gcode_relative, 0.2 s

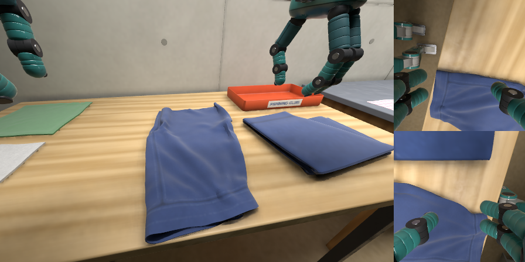R 380 -280 204, 0 0 -100, -100 -5 0, 45, tips 0 -32 146, 12 30 146, -12 30 147. L 376 75 242, 0 0 -100, 100 5 0, 69, tips 0 44 146, 12 -43 147, -12 -42 146. Base. Head -20 32. Camera 193 -31 265, 80 -29 -53, -34 -94 0

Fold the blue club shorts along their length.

T1 G91 G1 X0.0 Y0.0 Z0.0 A0.0 B0.0 C0.0 S45.4
T2 G91 G1 X0.0 Y0.0 Z0.0 A0.0 B0.0 C0.0 S69.8
M100 (base) -51.1 -4.3 -5.2
